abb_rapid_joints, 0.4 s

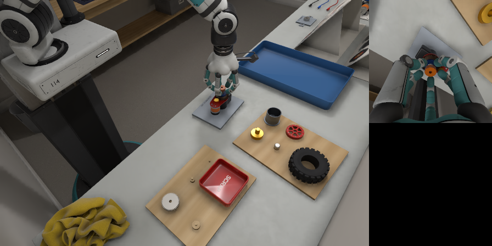R joints -38 42 97 0 41 147, 506 347 104, 0 0 -100, -33 -95 0, 35, tips 0 -25 147, 24 -8 147, 15 20 147, -15 21 146, -24 -8 147. Torso joints 780. Camera 849 -212 680, -46 46 -76, 78 62 -9
MoveAbsJ [-37.8,41.9,96.5,0.1,41.4,146.8], vmax, fine, tool0;
g_MoveTo 34.6;
Set_thumb [0.0,-25.2,146.8];
Set_index [24.4,-7.9,146.9];
Set_middle [15.3,20.2,147.0];
Set_ring [-14.5,20.8,146.4];
Set_little [-24.3,-7.9,146.8];
Set_torso [780.0];

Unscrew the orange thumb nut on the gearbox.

MoveAbsJ [-37.8,42.1,96.3,0.1,41.6,146.8], vmax, fine, tool0;
g_MoveTo 24.5;
Set_thumb [0.0,-20.2,146.8];
Set_index [19.3,-5.9,146.9];
Set_middle [11.2,15.1,147.0];
Set_ring [-12.5,16.8,146.4];
Set_little [-19.1,-5.9,146.8];
